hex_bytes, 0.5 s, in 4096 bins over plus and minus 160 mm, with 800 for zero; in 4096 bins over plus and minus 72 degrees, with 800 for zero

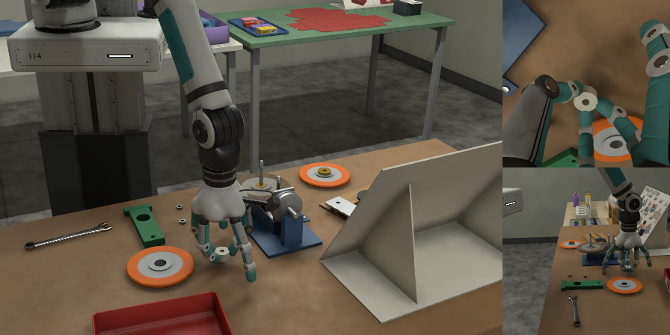R -52 634 923, 0 100 0, -95 0 -32, 21, tips 0 -19 147, 89 -29 145, 12 15 146, -11 14 146, -88 -29 145. Camera 664, 0 45 89, 100 -1 0

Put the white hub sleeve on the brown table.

8037FF8197FB808802F5B800800800800800800800800800800800800800800800
